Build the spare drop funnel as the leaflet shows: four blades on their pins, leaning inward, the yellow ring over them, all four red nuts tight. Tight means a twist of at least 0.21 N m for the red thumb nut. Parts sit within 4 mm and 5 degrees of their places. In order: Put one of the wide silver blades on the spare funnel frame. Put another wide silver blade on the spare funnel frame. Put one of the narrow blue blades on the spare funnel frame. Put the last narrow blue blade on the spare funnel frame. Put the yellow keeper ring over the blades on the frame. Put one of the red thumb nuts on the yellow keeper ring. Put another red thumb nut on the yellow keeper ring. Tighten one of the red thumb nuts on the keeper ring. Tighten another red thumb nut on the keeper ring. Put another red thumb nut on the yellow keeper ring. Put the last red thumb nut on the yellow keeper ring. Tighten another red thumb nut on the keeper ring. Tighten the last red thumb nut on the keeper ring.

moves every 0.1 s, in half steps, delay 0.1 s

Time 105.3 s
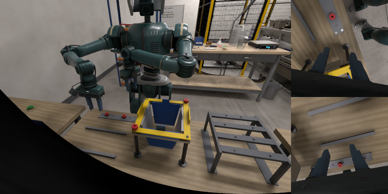C531 R431602390499600500401499516044e385545453 L471595429500600501574500568044e536552398

R428508539500460500500 L430568515500474502500
R428508541500460500500 L450588509500476502500
R430508541500460500500 L474602504500478502500
R432508539500460500500 L490606502500478502500
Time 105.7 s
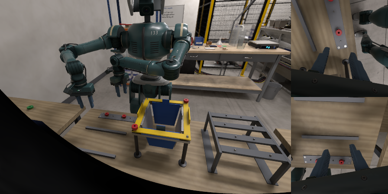C531 R416604398500600500401500487044e377544466 L458610433500600501560499580044e527560404

R442506531500466500500 L498608500500478502500
R454506523500474502500 L500606500500480500500
R474504514 L502590498500486500500
R490502506500496500500 L502566498500492502500
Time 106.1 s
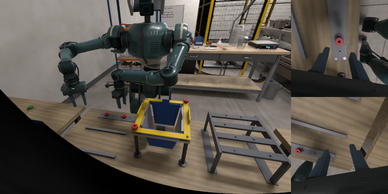C531 R406606404500600500406500467044e374544473 L457630433500600501548499588044e528568408

L502536498500496502500
L502512500500498500500
L500500500
hold
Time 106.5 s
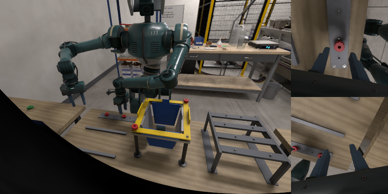C531 R405606405500600500406500465044e374544475 L457639432499600501544499590044e528572410

L500502500
L500516500
L500534500
L498540500
L500540500
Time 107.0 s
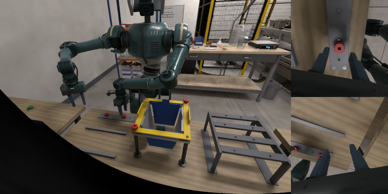C531 R405606405500600500406500465044e374544474 L457642432499600501544499590044e528574411

L500536500
L500532502
L500518500
L500506500
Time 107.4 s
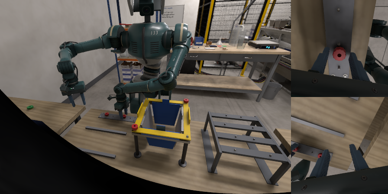C531 R405606405500600500406500465044e374544474 L457650432499600501544499590044e528577413

hold
L500500500500500500460
L500500500500500500460
L500500500500500500460
L500500500500500500466
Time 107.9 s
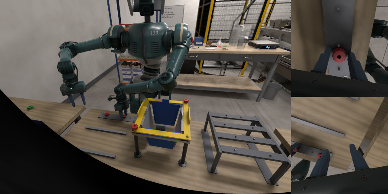C531 R405606405500600500406500465044e374544474 L457651432499600501544499590030e527577414

hold
hold
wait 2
L500482500500498500500
L500462500500496500500
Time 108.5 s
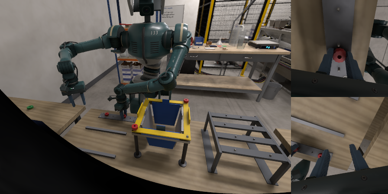C531 R405606405500600500406500465044e374544474 L457651432499600501544499590027e527577414

L500436500500488500500e506484484
L500418500500478500500
L500402500500470500500
L500394498500468500500
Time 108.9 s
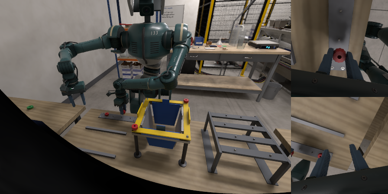C531 R405606405500600500406500465044e374544474 L457639433499600501536499593027e529574411

L500392500500468498500
R502500502500498500500 L502392498500468498500
R510508514500490500500 L508392492500466500500
R520518530502480500500 L518396482500464500500e508452476
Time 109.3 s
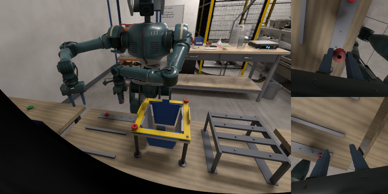C531 R405606405500600500407500464044e374544475 L457613432499600501511499599027e528564405

R528528544502472500500 L530412468502464498500e524440468
R531532552500466500500 L540428456502466498500e540428462
R535534558500464500500 L551450449500464500500e556446467
R535534558500464500500 L555468445500462500500
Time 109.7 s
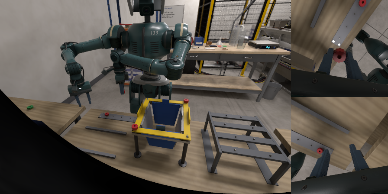C531 R410611413500600501415500448044e373545479 L463597426499600501488499599027e533554400

R535534558500462500500 L565484437500462500500
R535534558500462500500 L571494425500464498500
R535534556500464500500 L577498421500466500500
R533534552500464500500 L577500421500468500500
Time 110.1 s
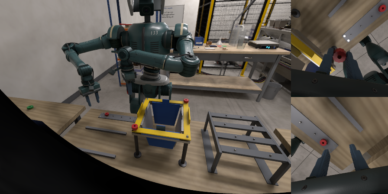C531 R417618425500600500432500427044e372546484 L476592413498600500462499592027e549550395

R528532544502462500500e500504504 L577500421500468500500
R522532536502466500500 L577502421500468498500
R520550532500476500500 L577502421500468498500
R522570532500488500500 L577500421500468500500
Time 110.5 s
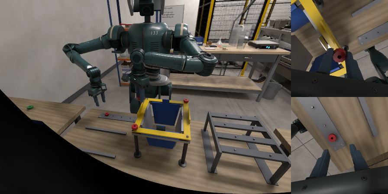C531 R423625435499600501453500411044e372548486 L492592396498600501441499581027e567550395

R514574524 L577500421500466500500
R506560512 L577500421498466500500
R502534502 L575500421498468498500
R502512500 L575500421500468498500
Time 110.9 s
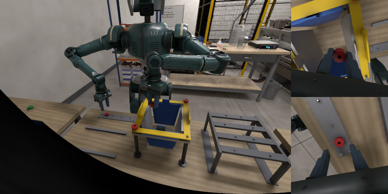C531 R427639440499600501458500409044e373554485 L508592379498600500423498564027e581548398

L577500421500468500500
L577500421498466500500
L577500423498466500500
L573500427500466500500
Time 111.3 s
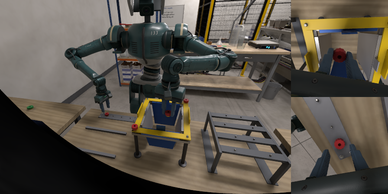C531 R427640440500600500458500409044e373554484 L523592362498600500410498544027e588547401

L563508437500468500500
L551520447498470500500
L534538464498476498500
L520546480500482498500
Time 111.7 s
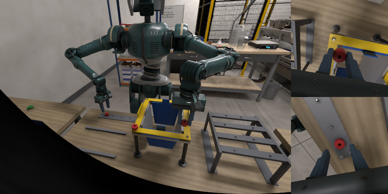C531 R427640440500600500458500409044e373554484 L538595347498600500402498520027e591547402

L508534492500490500500
hold
hold
hold
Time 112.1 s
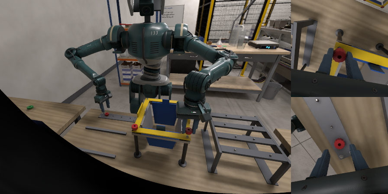C531 R427640440500600500458500409044e373554484 L539601346498600499401498513027e590549402

R500518500
R498534502
R500542502
R500538500
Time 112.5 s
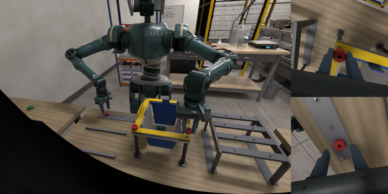C531 R427644440500600501458500409044e374556484 L539601346498600499401498513027e590549402

R500536500
R500532500
R500520500
hold
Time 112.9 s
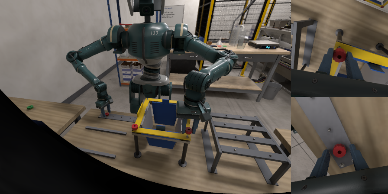C531 R427652440500600500458500409044e376560482 L539601346498600500401498514027e590549402

hold
R500500500500500500460
R500500500500498500460
R500500500500498500460
